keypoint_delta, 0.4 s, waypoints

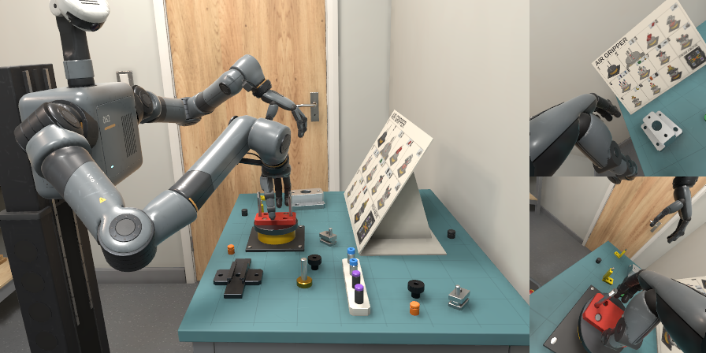R 0 381 1020, 2 100 0, 10 0 100, 58, tips 17 9 124, 27 82 125, 6 84 124, -16 85 121. L 47 256 1328, 1 100 0, -100 1 2, 80, tips 17 0 124, 28 -94 125, 6 -99 125, -17 -99 121. Base. Camera 467, -2 28 96, 100 6 0

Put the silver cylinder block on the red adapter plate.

R500420491482499497518501499t500500500i500501500m500500500r500500500 L510530485517500524483500476t500495500i500505500m500509500r500510500 B500500500
